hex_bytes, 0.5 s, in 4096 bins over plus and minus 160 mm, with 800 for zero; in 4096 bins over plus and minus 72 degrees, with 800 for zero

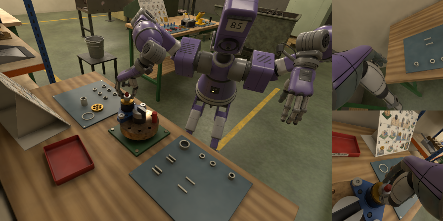R -130 451 688, 0 100 0, -99 0 12, 24, tips 16 27 124, 24 66 125, 6 66 125, -10 40 63. L 419 348 513, 0 100 0, 34 0 94, 96, tips 15 12 123, 21 -106 124, 4 -106 125, -13 -107 122. Base. Camera 604, 5 60 80, 100 -8 0

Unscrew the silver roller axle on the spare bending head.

8097F98058067FE19BE6C7F38087FC8008008008027F07F980080E7D2800800800800800800000800800800800800800800800800800800800800800800
